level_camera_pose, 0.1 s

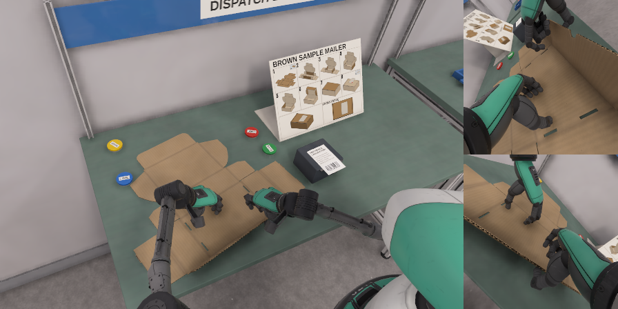R 140 904 568, -5 100 6, -67 -8 74, 32, tips 15 14 108, 16 79 109, 6 43 74, -9 40 66, -21 39 60. L -16 937 582, 0 100 1, -78 0 -63, 60, tips 15 -9 124, 21 -84 125, 4 -84 125, -12 -85 122, -27 -84 111. Base. Camera 1834, 5 74 67, 100 -7 0
R535726392495600506433492574032t500500500i500500500m500500500r500500500l500500500 L496734395500600501422500437060t500500500i500500500m500500500r500500500l500500500 B500500500

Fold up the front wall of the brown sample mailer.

R533725395495600506433493574032 L496737395500600500422500437060t499497500i500498500m499498501r499500500l500497499
